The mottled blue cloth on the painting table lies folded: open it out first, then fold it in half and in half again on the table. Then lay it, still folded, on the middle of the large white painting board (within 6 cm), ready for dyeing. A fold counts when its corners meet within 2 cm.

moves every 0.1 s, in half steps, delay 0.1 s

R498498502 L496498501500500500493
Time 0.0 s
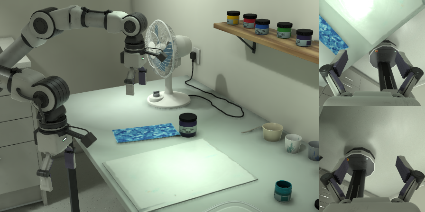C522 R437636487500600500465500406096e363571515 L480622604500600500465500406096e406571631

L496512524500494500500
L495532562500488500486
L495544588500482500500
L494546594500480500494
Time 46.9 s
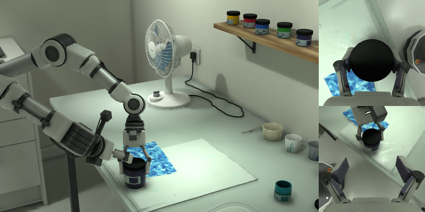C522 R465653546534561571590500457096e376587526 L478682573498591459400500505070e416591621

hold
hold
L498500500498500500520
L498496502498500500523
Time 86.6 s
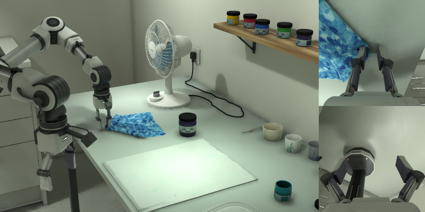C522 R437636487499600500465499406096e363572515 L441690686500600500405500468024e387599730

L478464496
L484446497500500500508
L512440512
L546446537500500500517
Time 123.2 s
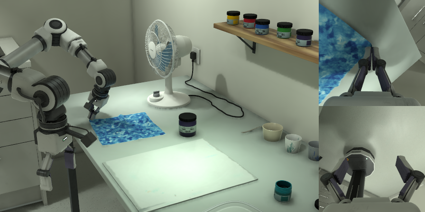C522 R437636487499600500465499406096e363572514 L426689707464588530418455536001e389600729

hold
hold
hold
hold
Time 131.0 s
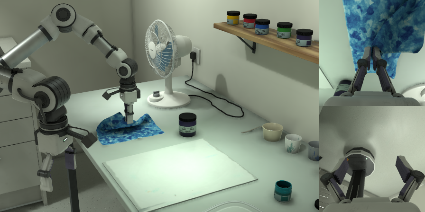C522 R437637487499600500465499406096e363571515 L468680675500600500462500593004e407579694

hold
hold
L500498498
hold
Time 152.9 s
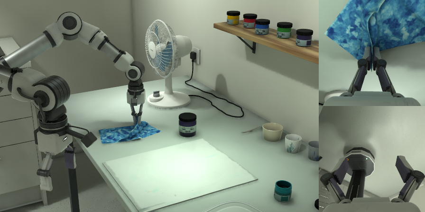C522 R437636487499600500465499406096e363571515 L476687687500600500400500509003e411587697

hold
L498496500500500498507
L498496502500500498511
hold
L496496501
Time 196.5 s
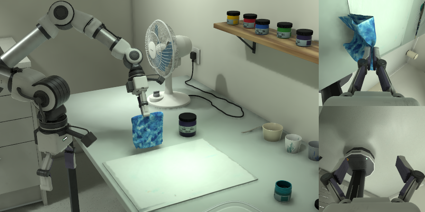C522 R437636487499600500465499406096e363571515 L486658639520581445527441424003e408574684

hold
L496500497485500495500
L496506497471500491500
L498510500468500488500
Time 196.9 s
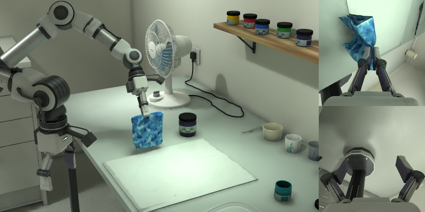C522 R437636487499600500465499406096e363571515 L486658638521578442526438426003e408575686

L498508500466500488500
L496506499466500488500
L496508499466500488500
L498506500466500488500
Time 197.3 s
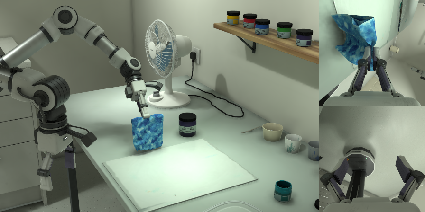C522 R437636487499600500465499406096e363571515 L486661638527560425520420444003e409582695

L498506500470500489500
L498502500481500493500
hold
L496496499498500500500
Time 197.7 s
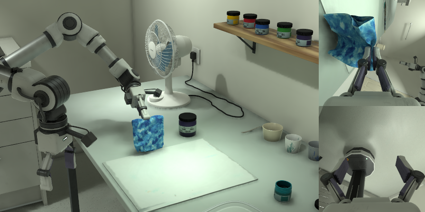C522 R437636487499600500465499406096e363571515 L486663638530542415514409460003e411589699

hold
hold
hold
hold
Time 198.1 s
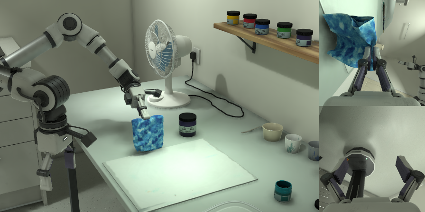C522 R437636487499600500465499406096e363571515 L486662638531540414514409462003e411589699

L486510534
L474522569
L467526586
L466526588502502500500
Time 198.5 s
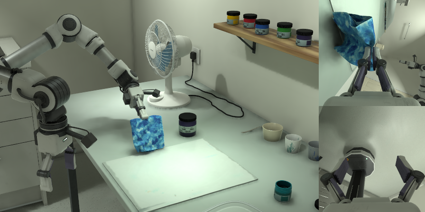C522 R437637487499600500465500406096e363571515 L484665645531540414514409462003e408592706

L467528584510502504500
L471530574513500504500
L480518545510500504500
L491506519
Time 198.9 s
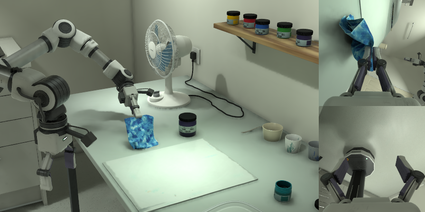C522 R437636487499600500465499406096e363572514 L477672663530545416515410458003e398601722

hold
hold
L496496499
L496496499
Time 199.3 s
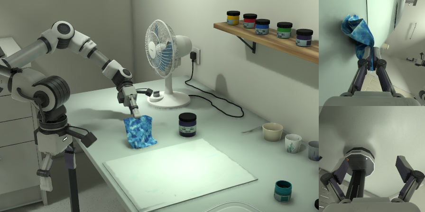C522 R437636487499600500465499406096e363572514 L477673665529546416516411456003e397602724

L496494499
L496492499
hold
hold
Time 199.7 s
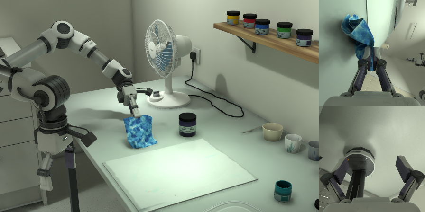C522 R437636487499600500465499406096e363572515 L477672665529546416516411456003e397602724

hold
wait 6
L489518518508500501500
L481538537515500505500
L480544545519500505500
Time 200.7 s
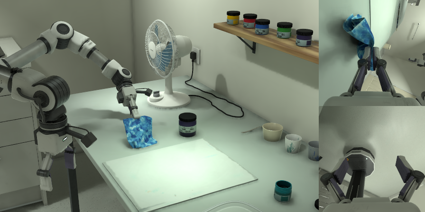C522 R437636487499600500465499406096e363572514 L476675668529550418516413453003e396603725

L482542544521500506500
L483542542523498508500
L483538538525498508500
L484534534529500509500
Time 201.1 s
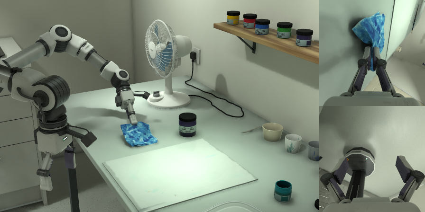C522 R437636487499600500465499406096e363572514 L472685677526563427521422441003e393607729

L485528530529500509500
L489514518519500507500
L493502507
hold
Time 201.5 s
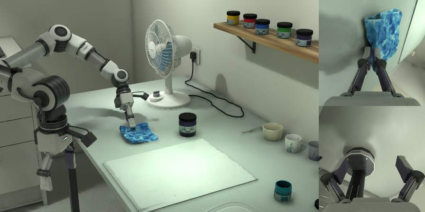C522 R437636487499600500465499406096e363572514 L470690682523574437525433430003e392607730

hold
L496496499
L496494499500500500511
L496492499
L496490499500500500518
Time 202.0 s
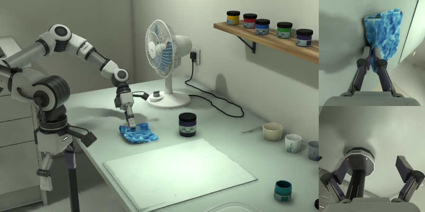C522 R437636487499600500465499406096e363572514 L470690682522575437525433430012e392607729

L496488499
L493478505500500500505
L492458513
L492448509503494505505
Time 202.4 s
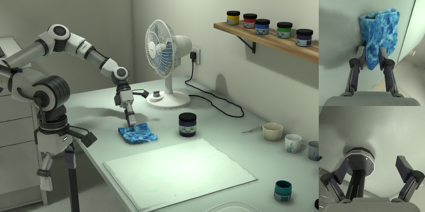C522 R437636487499600500465499406096e363572514 L470688683522575437525434430029e391607730

L497452493510482512500
L503460474517472521506
L509464459521464530500
L515468450524458535506
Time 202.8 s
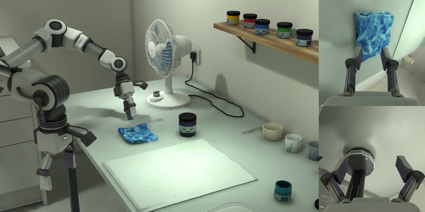C522 R437636487499600499465499406096e363572514 L471678681522582448543444430040e389602730

L515470448526456535500
L517474448525456533506
L520478453521454528500
L525488462516450523505
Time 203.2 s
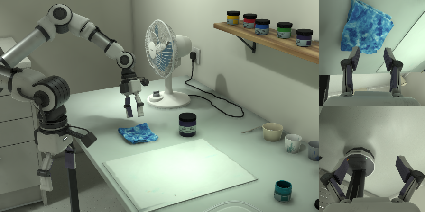C522 R437636487499600499465499406096e363572515 L475673671514594468572468439052e401582707

L530498469513446519500
L533506473512442514506
L535508474512442510500
L535508476512442510505
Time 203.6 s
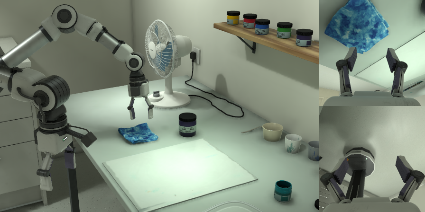C522 R437636487500600499465499406096e363571515 L483673663508598484596488475063e410578687

L535508476510442510500
L535510476510442510506
L535514474512442510500
L532520467510452510500
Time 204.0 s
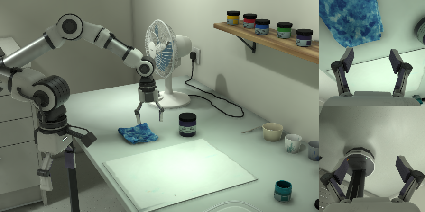C522 R437636487500600499465499406096e363571515 L490675659504600494599496512075e418583672

L528530456505472505500
L519528463502486500500
L507512481
hold
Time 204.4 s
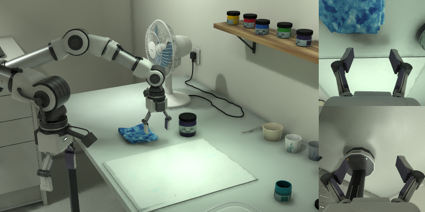C522 R437637487499600500465499406096e363571515 L497681650499600500593501537075e424594659

L496496501
hold
L489488514500504500484
L475466540498508498500
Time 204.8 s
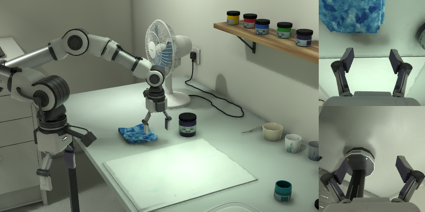C522 R437636487500600500465499406096e363571515 L497681650500600500593500537075e424594659

L462456556493520493486
L454464555486540487500
L452478544483554483496
R498500500 L453486536483558481500
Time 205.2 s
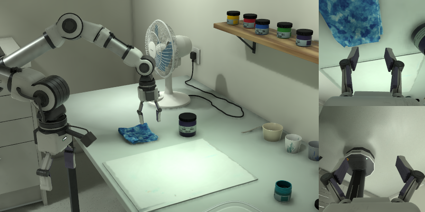C522 R437636487499600500465500406096e363571515 L489674661506599492599495516052e417583673

L453490534483558483496
L451492534483558483500
L455494535483556479497
L461498538482552475500
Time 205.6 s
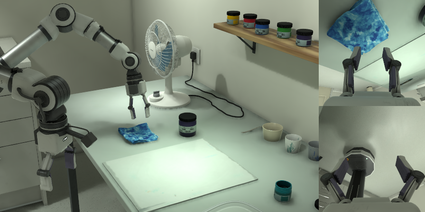C522 R437636487499600500465500406096e363571515 L479672669514596475595480475045e406579695

L469504539481548468497
L475510538480544464500
L477514539479542460497
L479514539479542458500
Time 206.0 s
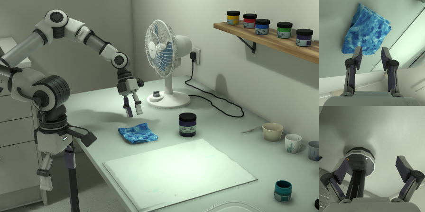C522 R437636487499600500465500406096e363572515 L474673676523587457576456452041e394590721

L479514537479542458497
L480516533480540462500
L486516524483532469500
L490510512491518484500
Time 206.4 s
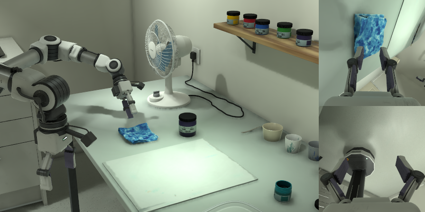C522 R437636487499600500465499406096e363572514 L470678685531568434537427442035e380620740

hold
L492496501500500500500
hold
L494496501
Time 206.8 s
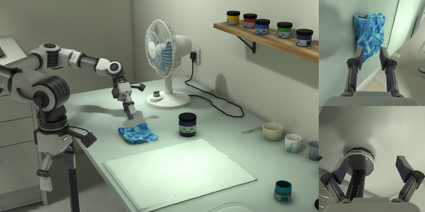C522 R437636487499600500465500406096e363572514 L470679685531565431531424443035e378630742

hold
hold
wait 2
L492498501
hold
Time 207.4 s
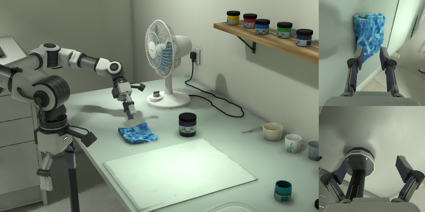C522 R437636487499600500465499406096e363572514 L470679685531565431531424443035e378629742

hold
L497496493513500504503
L503498484527502509500
L507502473532504512500
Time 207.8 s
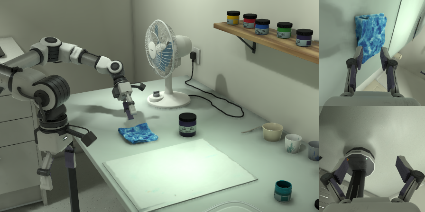C522 R437636488499600499465499406096e363572514 L470679686530567433532426441037e379622740

L511502470536504514504
L516502466546504518500
L521502463551504519504
L521502459555504520500
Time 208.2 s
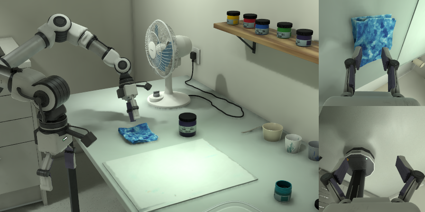C522 R437636487500600499465499406096e363572514 L474680678518589458537454419045e396594721

L521504459555504522504
L521502461555504522500
L516500468542504515500
L507498485521502506500
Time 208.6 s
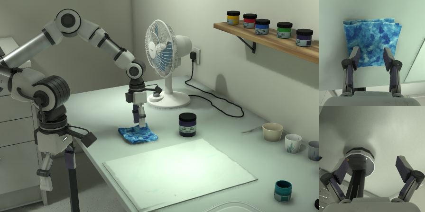C522 R437636487500600499465499406096e363571515 L479681671503600491539491408050e412583688

hold
hold
hold
hold
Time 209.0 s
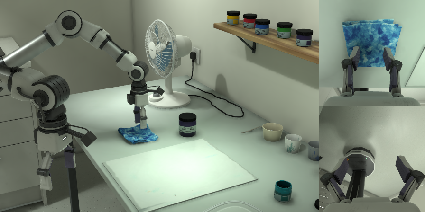C522 R437636487500600499465499406096e363571515 L480681669500600501538500408050e415582680

L498498498
L500498498
L500500498
hold
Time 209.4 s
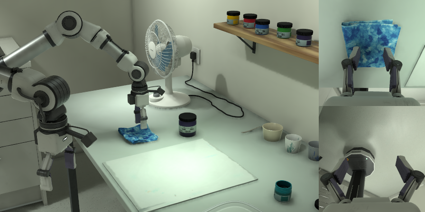C522 R437636487499600500465499406096e363571515 L480682669500600501538500408050e415583680

hold
L498496500
hold
L498508500
L498524500
L498534498498500500500
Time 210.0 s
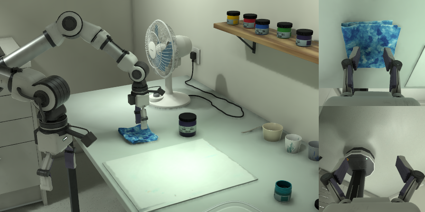C522 R437636487499600500465499406096e363571515 L481683669500600500538500408050e416583680

L498536498
L498526500
L496510499500500500500
L496500499
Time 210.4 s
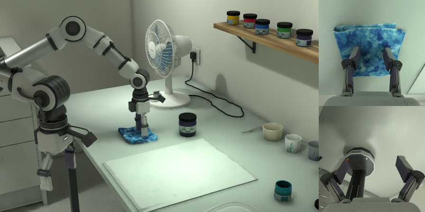C522 R437636487499600500465499406096e363571515 L481690669500600500538500408050e418587679

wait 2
L498498500
hold
L498500500
hold
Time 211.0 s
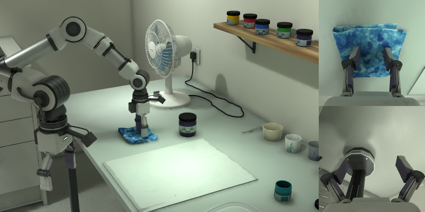C522 R437636487499600500465499406096e363571515 L481690669500600500538500408050e418588679

L496500499
L496500499
L492500486
L484500465500498500500
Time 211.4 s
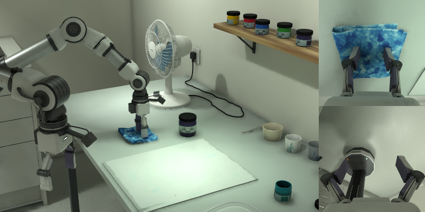C522 R437636487499600500465499406096e363571515 L481691669500600500538500408050e419588679

L478500451
L476500449500498500500
L476500449500496500500
L476500449
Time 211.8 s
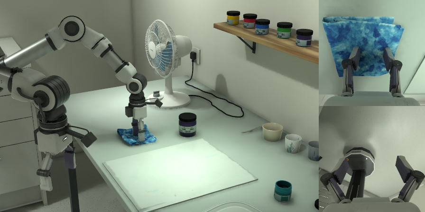C522 R437636487499600500465499406096e363571515 L478692660500600500540500408050e419585673

L476500451500498500500
L474502451500498500500
L476500449
L476500449498496500500
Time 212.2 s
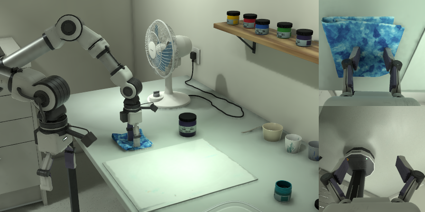C522 R437636487499600500465499406096e363571515 L473692649500600501542500409050e418582665

L482500462
L491500484
hold
hold
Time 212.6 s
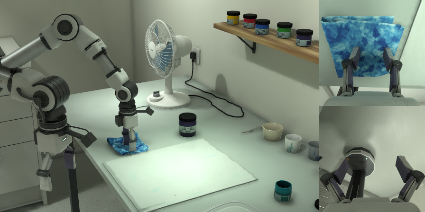C522 R437636487499600500465499406096e363571515 L470692642501600500543500410050e417580658

hold
L499500496
L501500492
L504500490
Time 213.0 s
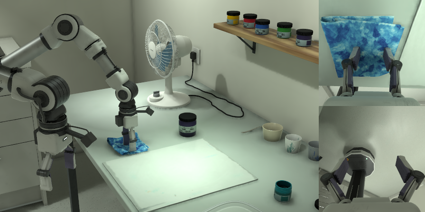C522 R437636487499600500465499406096e363571515 L470692641500600500543500410050e417580658

L504496490
L503482494
L502466500500500500490
L511464504
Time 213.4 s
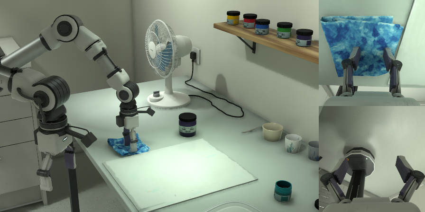C522 R437636487499600500465499406096e363571515 L471692639500600500543500410050e417580656

L527474507500500498470
L545488510503500496500
L557496512503500496472
L563500513503500494500
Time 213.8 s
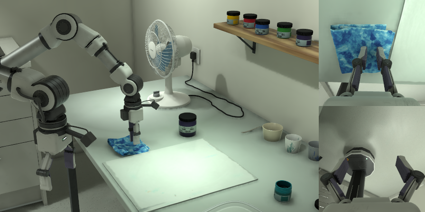C522 R437636487500600500465499406096e363571515 L477686641501600501543500410020e417580657

L559500512503500494500
L537500509
hold
hold
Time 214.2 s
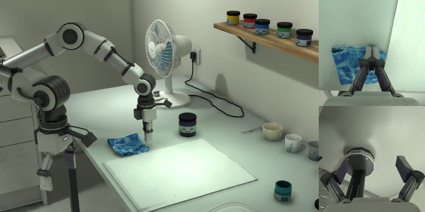C522 R437636487499600500465499406096e363571515 L489686643503600502543501410000e422588656

hold
hold
L498508500
L498518500500500498500
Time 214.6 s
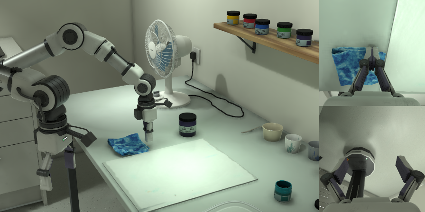C522 R437636487500600500465499406096e363571515 L489686643504600502543500410000e422588656

L498524500
L498522500500500498500
hold
L498502500
